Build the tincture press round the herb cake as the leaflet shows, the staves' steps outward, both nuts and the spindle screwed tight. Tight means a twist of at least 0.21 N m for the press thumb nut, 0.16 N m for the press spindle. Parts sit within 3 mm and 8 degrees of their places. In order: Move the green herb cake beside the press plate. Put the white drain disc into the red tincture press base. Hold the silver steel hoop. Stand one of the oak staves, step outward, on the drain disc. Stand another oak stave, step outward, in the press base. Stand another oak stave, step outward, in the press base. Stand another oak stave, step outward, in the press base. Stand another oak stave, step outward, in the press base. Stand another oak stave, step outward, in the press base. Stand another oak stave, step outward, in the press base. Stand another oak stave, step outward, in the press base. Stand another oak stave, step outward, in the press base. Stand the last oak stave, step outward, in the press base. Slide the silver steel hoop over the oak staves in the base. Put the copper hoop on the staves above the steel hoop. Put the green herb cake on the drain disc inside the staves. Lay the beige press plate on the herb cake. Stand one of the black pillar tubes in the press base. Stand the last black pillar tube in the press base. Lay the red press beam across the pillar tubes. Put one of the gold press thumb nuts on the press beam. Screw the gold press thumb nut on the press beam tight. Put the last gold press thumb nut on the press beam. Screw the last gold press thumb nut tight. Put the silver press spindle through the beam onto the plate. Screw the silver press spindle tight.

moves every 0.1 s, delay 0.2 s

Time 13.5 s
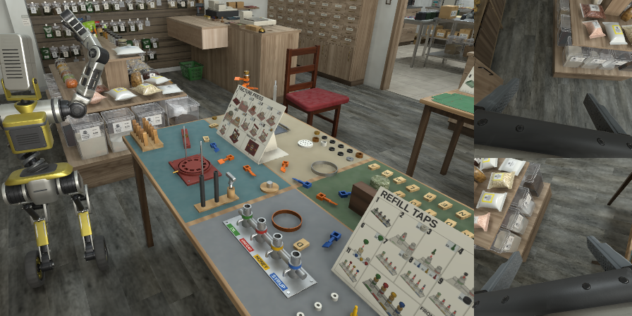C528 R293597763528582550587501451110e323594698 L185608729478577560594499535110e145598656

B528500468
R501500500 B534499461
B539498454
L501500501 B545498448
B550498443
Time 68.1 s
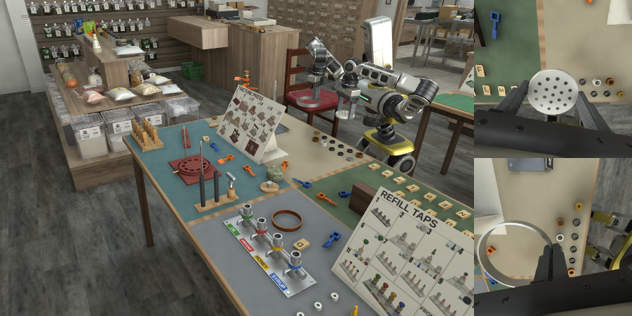C528 R600642673500600500573500568003e609591744 L619639607501600500472500596078e675598565

R499493513501504500500 L496500508
R499497505 L499500503
R500500501500500500500
R500500500
hold
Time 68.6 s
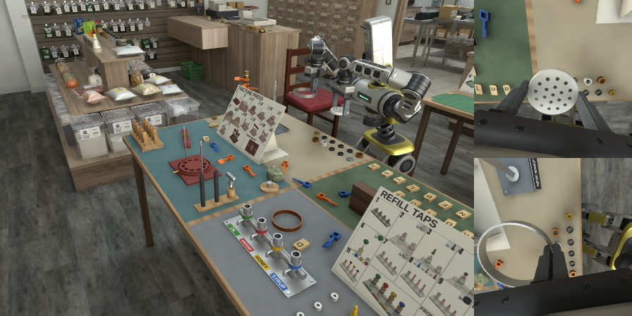C528 R600637685500600500581500559003e613591755 L616638614501600501472500596078e670595569

B498500497
B495500490
B492500481
B488500472
B485501465
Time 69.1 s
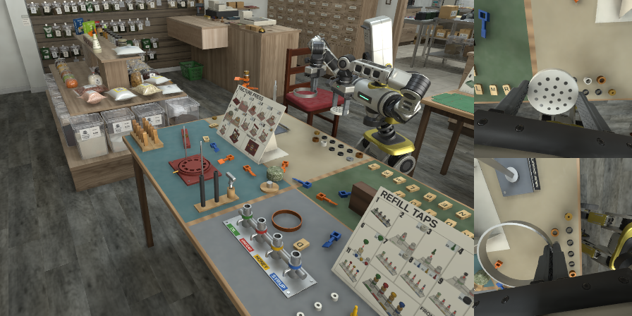C528 R600637686500600500581500558003e615591756 L616638615501600501474500596078e670595569

L500499501 B481501458
B478501451
B475501443
R501499501 B473501437
L500500500 B470502432
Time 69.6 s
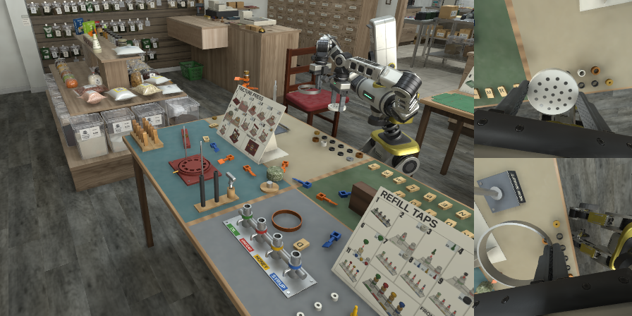C528 R611637700500600500589500546003e634591767 L616638628501600500487500599078e663595575

B468502428
B467503424
B465503420
L500500500 B464503418
B463502416
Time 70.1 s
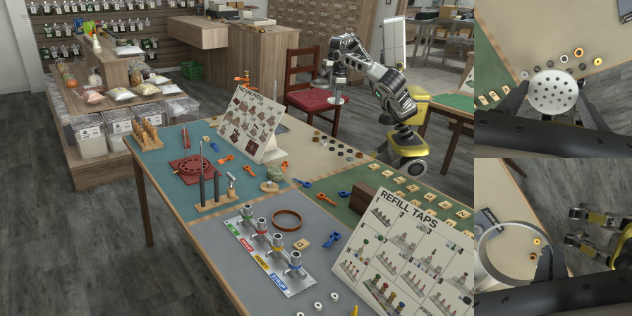C528 R634637722500600500597500523003e674591781 L621638651501600500512500599078e653595588

B463503415
R500500500 L500500500 B463503415
B463503416
B464503417
B465503419
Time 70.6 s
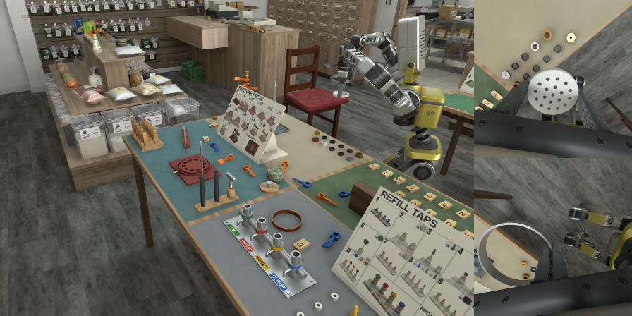C528 R669637740500600500600500492003e726591784 L635638676501600500542500591078e646595606

B466502423
B468502427
B470502432
B473502437
B475501443
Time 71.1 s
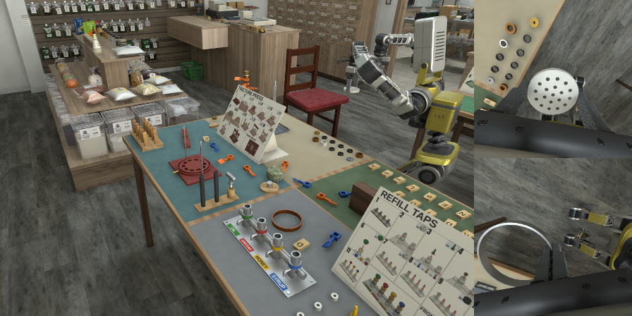C528 R706637745500600500593500463003e772591772 L655638695501600500567500574078e645595625

B478501449
B481501456
R499499500 L499500499 B484501464
B488500472
R499500500 B491500480
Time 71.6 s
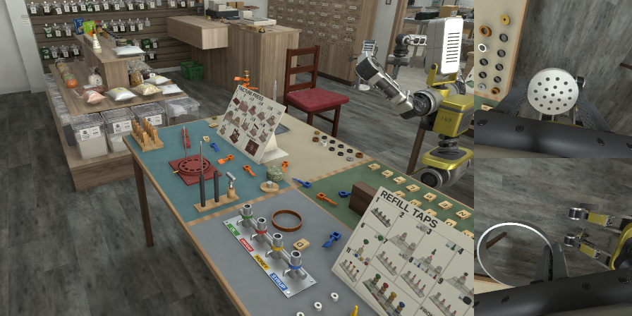C528 R731637743500600500583500445003e802591755 L671638704501600500580500559078e647595637

B495500488
R499500500 L499500499
B503500499
B508500500
B514500500
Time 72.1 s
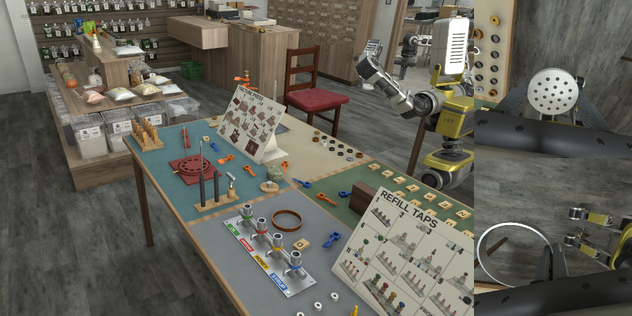C528 R739637741500600500580500440003e810591749 L676638706501600500584500554078e648595641

L500500501 B520500500
B525500499
B529500499
B534500499
B539500499
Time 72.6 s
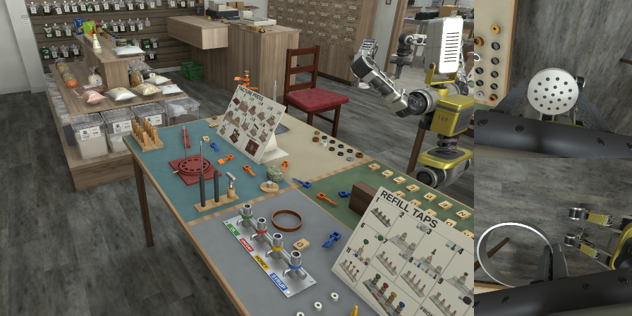C528 R735637748500600500580500440003e806591755 L672638713501600500584500554078e644595648

B544500499
B548500499
B552500499
B556499499
B559499499
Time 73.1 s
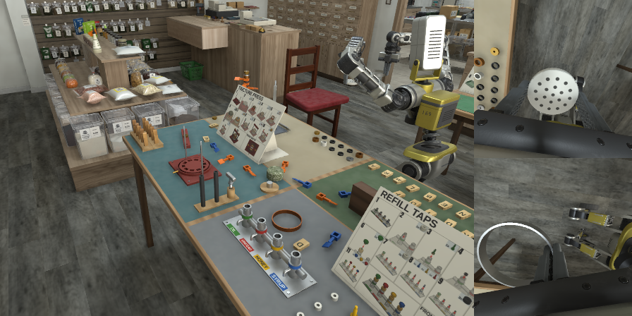C528 R724637766500600500579500439003e795591773 L660638731501600500584500554078e632595666

B563500499
B566500498
B568500498
B570500499
B572500499
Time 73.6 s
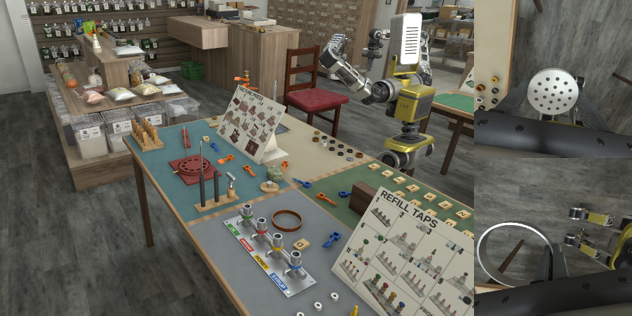C528 R707637794500600500579500439003e778591800 L643638759501600500585500553078e615595694

B574500498
B575500498
B576500499
B576500499
B577500498
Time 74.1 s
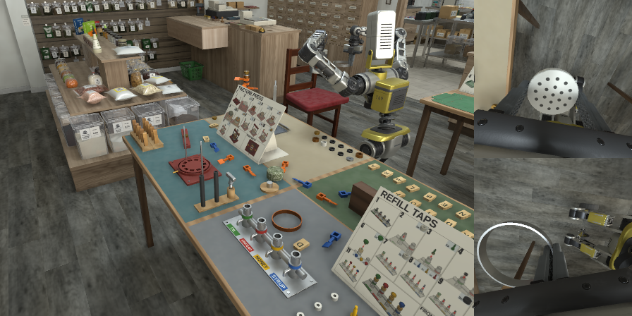C528 R687637827500600500579500438003e758591833 L623638792501600500585500553078e594595727

B576500498
B575500498
B574500499
B573500499
B571500499
